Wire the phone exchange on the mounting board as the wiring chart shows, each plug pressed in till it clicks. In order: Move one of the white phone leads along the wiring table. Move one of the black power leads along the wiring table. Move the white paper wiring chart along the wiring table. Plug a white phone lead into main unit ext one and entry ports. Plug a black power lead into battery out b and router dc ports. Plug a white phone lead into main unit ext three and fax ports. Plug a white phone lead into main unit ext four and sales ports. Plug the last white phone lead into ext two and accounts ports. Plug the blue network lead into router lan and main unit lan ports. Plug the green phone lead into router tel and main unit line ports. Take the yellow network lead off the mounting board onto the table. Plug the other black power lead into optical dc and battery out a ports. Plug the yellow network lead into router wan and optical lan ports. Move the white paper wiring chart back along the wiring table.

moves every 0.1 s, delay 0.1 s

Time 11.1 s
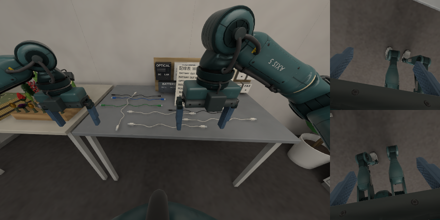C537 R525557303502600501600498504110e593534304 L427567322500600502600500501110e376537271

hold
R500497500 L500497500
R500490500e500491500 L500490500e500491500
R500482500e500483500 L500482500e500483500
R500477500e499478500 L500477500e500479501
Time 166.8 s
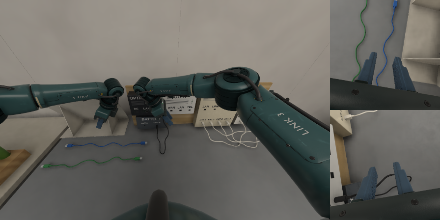C537 R508594350553585500503499400030e545529311 L422592348446584499499501600031e402532295

B500538500
B500536500
B501535500
B501534500
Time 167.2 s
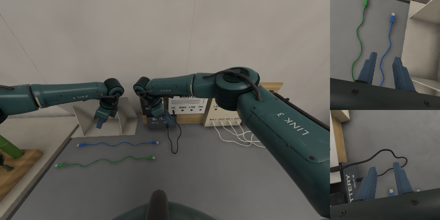C537 R508594350553585500503499400030e545529311 L422592348446584499499501600031e402532295

B500532500
B500531500
L501499500 B500529500
B500526500
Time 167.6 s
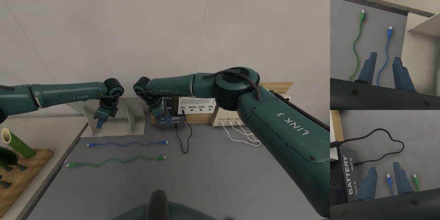C537 R508594350553585500503499400030e544529311 L422592348446584499499501600031e401532295

B500524500
B500522500
L500500500 B500519500
B500516500
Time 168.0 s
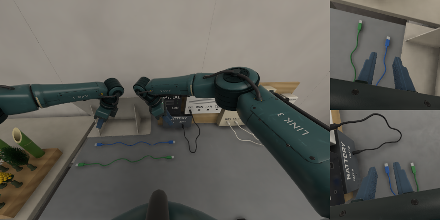C537 R508594350553585500503499400030e544529311 L422592348446584499499501600031e401532295

B500514500
B500511500
B500508500
B500505500
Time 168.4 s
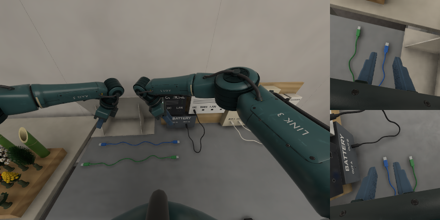C537 R508594350553585500503499400030e543529311 L422592348446584499499501600031e400532295

B500503500
hold
hold
hold
R500512501 L500511501
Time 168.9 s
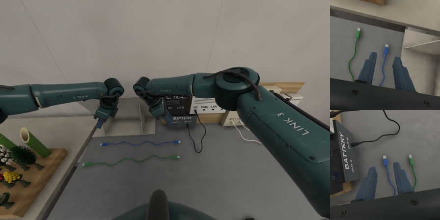C537 R508594350553585500503499400030e543529311 L422592348446584499499501600031e400532295

R500525503 L499524503
R499538505 L499536506
R497545505 L499543507
R497545504 L498544506
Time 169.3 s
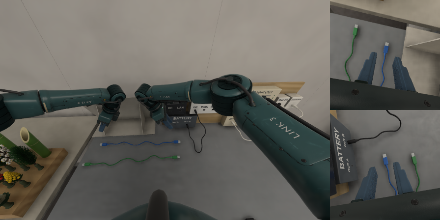C537 R507603352553585500502498400030e541535311 L422601350446584498499502600031e401536297

R498541504 L498540505
R500532504 L499530503
R499521502 L499521502
R499510501 L500511501
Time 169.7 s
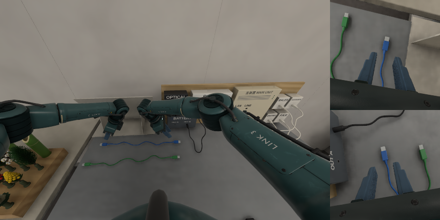C537 R507621353553585500502498400030e536547310 L421618352446584498499502600031e405545299

L500503501
hold
L500500500
R501501500 L499501500
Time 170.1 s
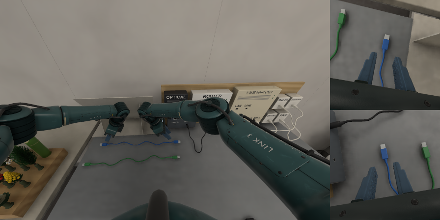C537 R506624354553585500503499400030e535549309 L421621352446584498499501600031e405547299

R506507500 L494507499
R511513501500501500500 L489514498
R514519501 L485520499
R516522500500501500500 L484522500
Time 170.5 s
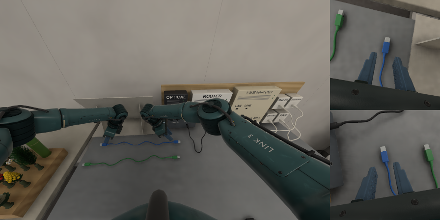C537 R510627354553585500502499400030e536550310 L418625352446584498499501600031e404548298

R515522500 L486522499
R512518501 L488518499
R508514501 L491514499
R506509500 L493510500
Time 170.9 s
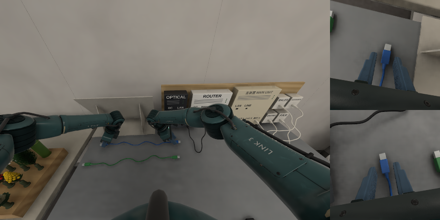C537 R516636354553585499501499400030e540554310 L412634352446584498499502600031e403552297

R503505500
R501502500 L499502500
hold
L500500500
R500500500500500500469 L500499500500499500469
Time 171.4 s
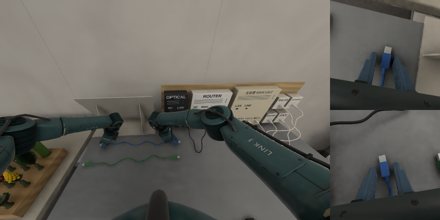C537 R517638354553585499501499400030e541556310 L411636351446584498499501600031e403554297

hold
hold
hold
hold
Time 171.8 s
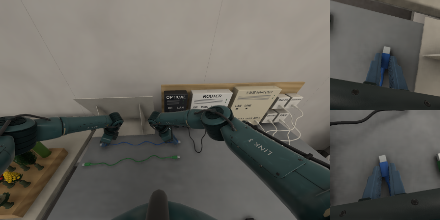C537 R517638354553585499501499400014e541556310 L411636351446584498499502600014e403554297

hold
R500498500 L500499500
R500489500 L500489499500501500500
R501478500500499500500 L500476499500502500500
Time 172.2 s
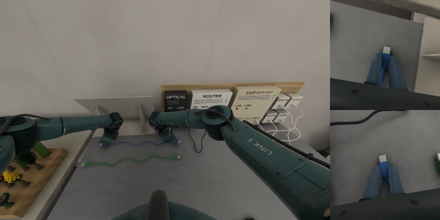C537 R517637354553585499501499400014e541556310 L411635351446584498499502600014e403554297

R501468500500494500500 L499464500500505500500
R502463501499489500500 L498457501500508500500
R503465502499486500500 L497453502500512500500
R504470502500484500500 L499454503499516500500
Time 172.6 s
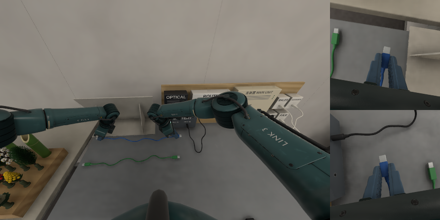C537 R517623354553585506513498401014e546546312 L410619352446584504509501600014e397545294

R504473502500483499500 L508461503499517500500
R504473502500483499500 L520472504500517501500
R505474502500483500500 L533482504500517501500e509486506
R507477503500483500500 L544489504500518500500e515490511
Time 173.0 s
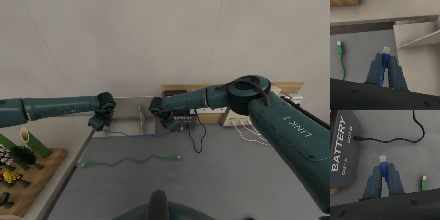C537 R519611355550584519538499408014e554534313 L416604353448584518534501594014e393537291

R512482504499483500500 L549492505500518500500
R518486504499483500500 L550493505500517499500
R523490504500483500500 L550493505500517499500
R524491504500483500500 L550492505500518500500
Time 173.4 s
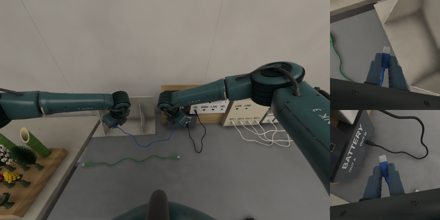C537 R525604356543585531561498421014e565526311 L438600355455584530558501582014e401533296

R524492503500483500500 L551492504500518500500
R524492503500484500500 L552492504500517500500
R523491503500484500500 L552492505500517500500
R522491503500483500500e531490485 L552492505500517499500
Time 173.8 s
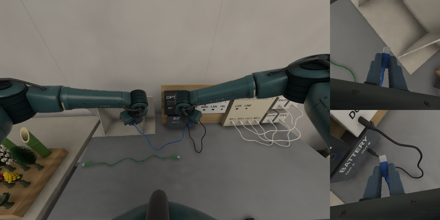C537 R536600357534585541579498439014e580522307 L461597357464584541577502563014e412532302

R520492503500483500500 L553491504500517499500
R519492503500483500500 L553491504500517500500
R520492502500483499500 L552492504500517500500
R520491502500483499500 L552492504500517500500
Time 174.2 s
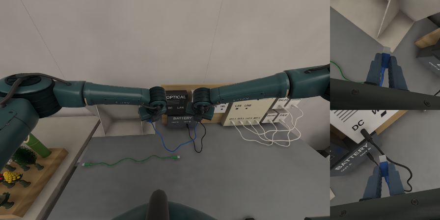C537 R545596358522585549592498462014e594518300 L485593358476584548591502541014e425531306

R518491501500483500500 L552492503501516499500
R518491501500483500500 L552492503501516499500
R517491501500484500500 L549493503500516500500
R515492500500486500500e524511481 L544494503500514500500
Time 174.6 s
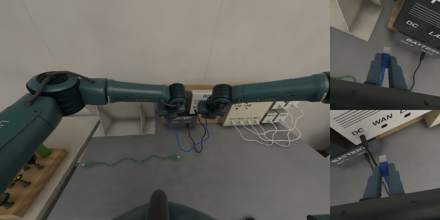C537 R554592358509584553599498487014e606519291 L507589359489584553598502518014e440530308

R512493501500488500500 L537496502500511499500
R510496501500491500500 L528497501500509499500
R505497501500495500500 L514499501
hold
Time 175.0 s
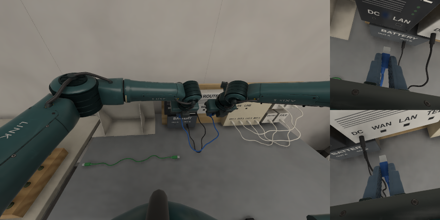C537 R559590358500584554600498503014e615522283 L522588359498584554600501502014e451531308

L500500500
hold
hold
B500497500
B500493500
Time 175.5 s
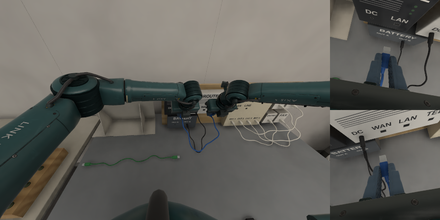C537 R559590358500584554600498504014e615522283 L522588360498584554600501502014e451531308

B500487500
B500482500
B500477500
B500473501
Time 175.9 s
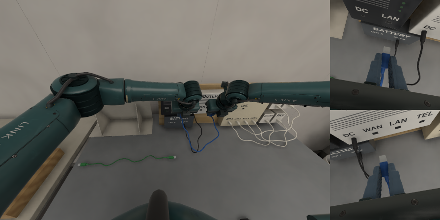C537 R559590358500584554600498503014e614522283 L522588360498584554600501502014e450531307

B500470501
B500468500
B500466500
B500464500
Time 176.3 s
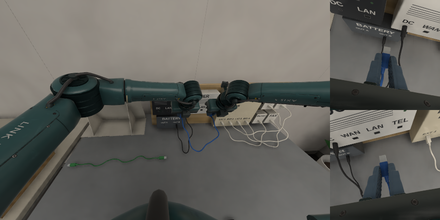C537 R559590358500584554600498503014e613522283 L522588360498584554600501502014e450531307

B500464501
B500464501
B499465500
B499467500
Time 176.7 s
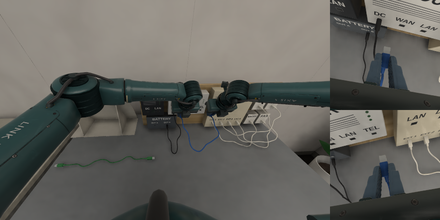C537 R559590358500584554600498504014e613522283 L522588360498584554600501502014e449531307

B500470500
B500474501
B500478501
B500482500
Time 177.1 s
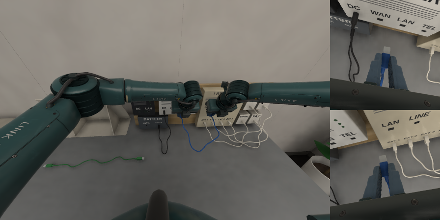C537 R559590358500584554600498504014e614522283 L522588359498584554600501502014e450531307

B500487500
B500492500
R499500500
hold
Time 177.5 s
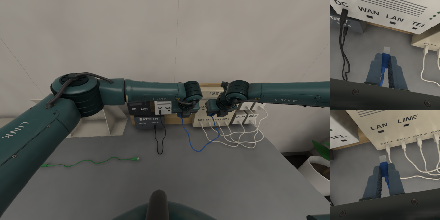C537 R559590358500584554600498504014e615522283 L522588360498584554600501502014e451531307

hold
hold
hold
R501510506 L501510506
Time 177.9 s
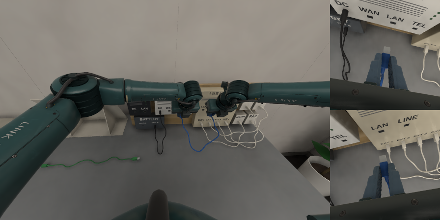C537 R559590358500584554600498503014e615522283 L522588360498584554600501502014e451531308

R501519512 L501519512499500500500
R502523518 L502522517
R501519520500501500500 L501518520499501500500
R501512520 L500512520
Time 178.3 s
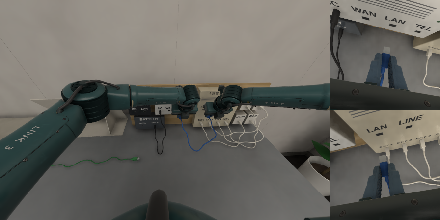C537 R560597364500585553600498503014e613525286 L523595365498585553600501502014e454535308

R500505519 L499507519
R500501515 L500503516
R499500510 L499500511
R500500505 L499499506
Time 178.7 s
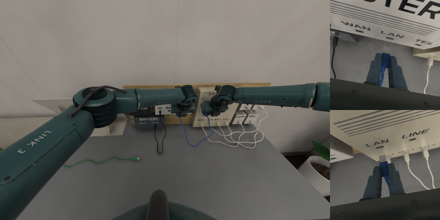C537 R560600372500585553600498503014e609526291 L523598373498585552600501501014e458539307

hold
hold
hold
R499499503 L501499503501499500500
R499499505500499500500 L501498506502499500500
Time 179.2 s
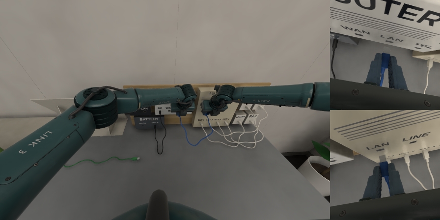C537 R560600372500584554600498503014e608527292 L523598374498585553600501501014e459539307

R499499506 L501499507
R500499506 L500500507501500500500
R499501505 L500502505
R499503504 L500502504
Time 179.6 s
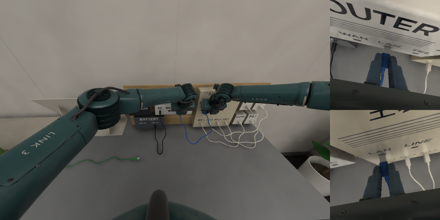C537 R559599375500584553600498504014e607527293 L523597377498584554600501502014e461540306

R499502503 L499501503
R500500504 L499501504
R500500508 L499500508
R500500511 L499500511
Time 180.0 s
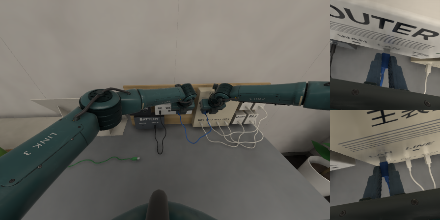C537 R559600376500585553600498504014e606527294 L523598378498584554600501502014e462540307

R499499511501500500500 L499500512
R499499511 L499501513
R499499509
hold
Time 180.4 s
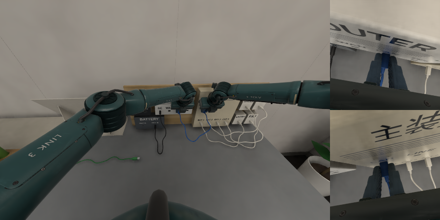C536 R559600379500585553600498503014e604528296 L523597380497585553600502502014e465541306

R500500504502500501500 L499501506
R500500501 L499501503
hold
R500499501 L499501503
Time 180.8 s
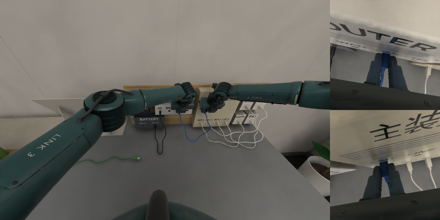C537 R559600379500584554600498503014e605528295 L523597380498584554600501502014e464541306

hold
hold
hold
R500499501500500500516 L499501503501500500516
hold
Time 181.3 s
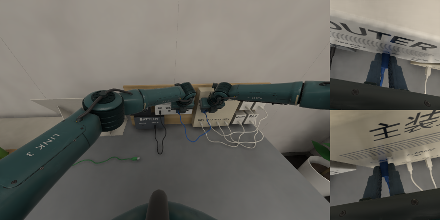C537 R559600378500584554600498503014e605528295 L523597380498584554600501502014e463541306

hold
hold
hold
hold
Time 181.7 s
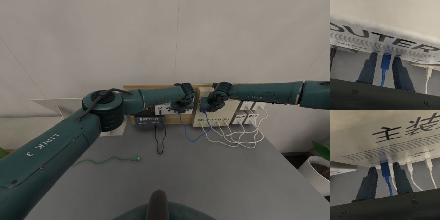C537 R559599379500584554600498503030e605528295 L523597380498584555600501502029e463541306

R501497497 L501495497
R501488491e506491493 L502485490500499499500
R503480481500502500500e511486487 L499478478500497500500
R506478470500506500500 L495478464499494500500
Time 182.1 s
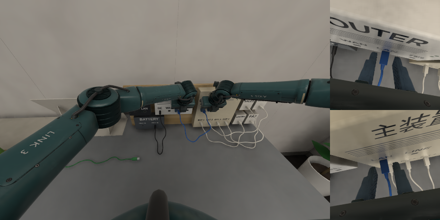C537 R559596376500584554600498503030e606526293 L523593377498584555600501503030e461539306

R511483463500509500500 L493484455499491500500
R516492458500512500500 L491492449500488500500
R518499455500515500500 L490499446500487500500
R519501453500516500500 L489502445499486500500
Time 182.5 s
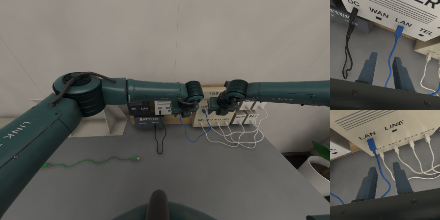C537 R564590359508584554599499488030e614522284 L519588357490584554599500517030e453530307

R518502452499516500500 L488502445499486500500
R518501452499516500500 L489500445499486501500
R516501453499516500500 L486501446499485501500
R513501453499516500500 L481504449499484500500
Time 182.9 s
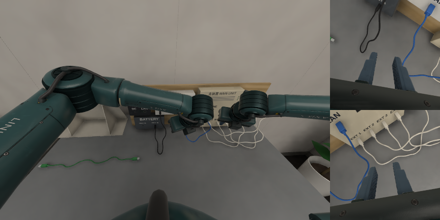C537 R571590338520584550594499465030e623525273 L514588334479584551593500537030e450527307

R504504458499517499500 L469507460499484500500e490492499
R493507467500517499500 L456510477499485501500e477490499
R480512477500517500500 L447513489499486501500e465499500
R468517487499517500500 L444515494499486500500
